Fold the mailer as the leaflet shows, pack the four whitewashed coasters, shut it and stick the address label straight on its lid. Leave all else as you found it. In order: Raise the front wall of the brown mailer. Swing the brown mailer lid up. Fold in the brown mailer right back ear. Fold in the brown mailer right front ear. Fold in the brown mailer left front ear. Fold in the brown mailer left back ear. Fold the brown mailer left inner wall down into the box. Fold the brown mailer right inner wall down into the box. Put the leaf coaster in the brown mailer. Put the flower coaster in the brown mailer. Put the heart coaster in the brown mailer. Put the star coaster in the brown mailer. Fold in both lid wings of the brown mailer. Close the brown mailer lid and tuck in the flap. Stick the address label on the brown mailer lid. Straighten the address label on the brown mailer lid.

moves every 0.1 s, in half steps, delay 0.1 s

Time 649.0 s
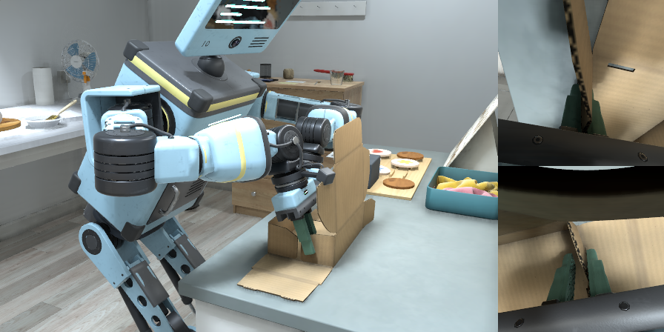C515 R531605473531594484453501412017e450550437 L529610522484594469588500453003e570563609

hold
hold
R496502500498500495500
R490500503495502490500
R488502504495502490500
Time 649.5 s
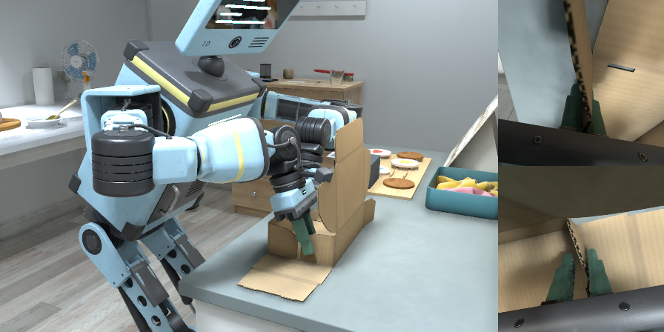C515 R530605473535592482453501412017e449551437 L529610522484594469588500453003e570563609

R490504505497500492500
R492506503496500494500
R497504503496500494500
R497504501
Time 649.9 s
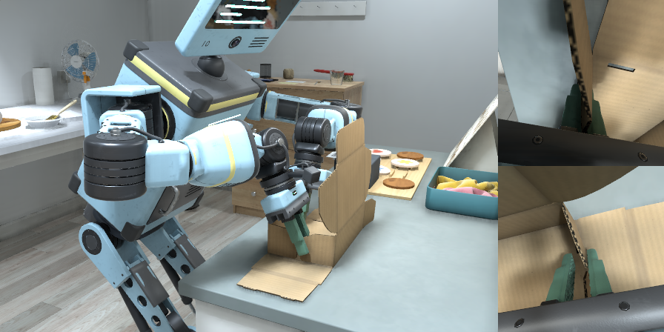C515 R528605474540589479453501412017e446552436 L529610522484594469588500453003e570563609

R499502502
hold
hold
hold
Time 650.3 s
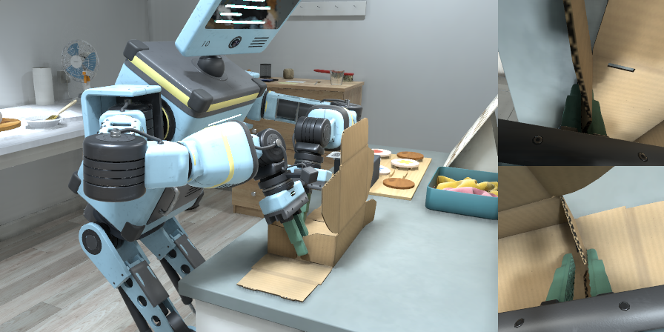C515 R528606474540589479453501412017e446552436 L529610522484594469588500453003e570563609

hold
R500500500500500500497
hold
R501500498500500500497
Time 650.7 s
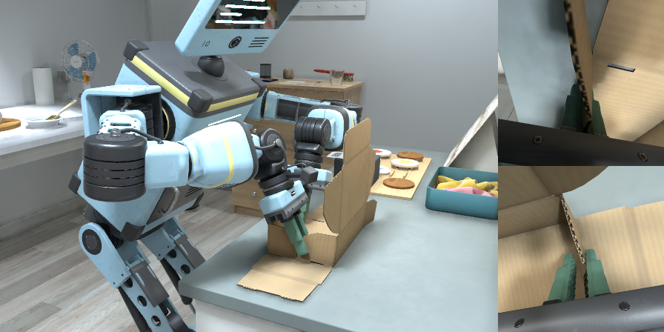C515 R528606475540589479453501412014e446552436 L529610522484594469588500453003e570563609

hold
R500500500500500500497
hold
R500502500500500500497
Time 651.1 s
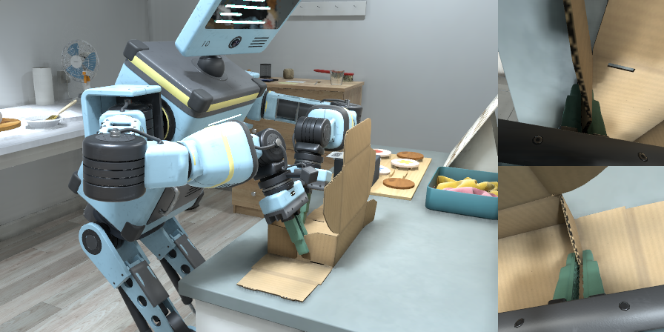C515 R528605474540589479453501412007e446552436 L529610522484594469588500453003e570563609

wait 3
R500504500
R500506500
R501510498
R499512497
R499514497
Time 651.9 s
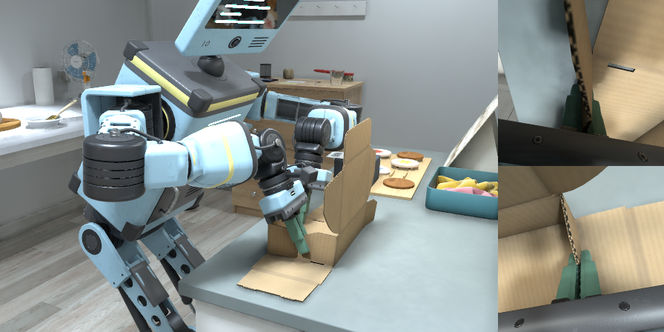C515 R528605474541589479453501412003e446552436 L529610522484594469588500453003e570563609

R498518499
R498520499 L500510500
R498522499
hold
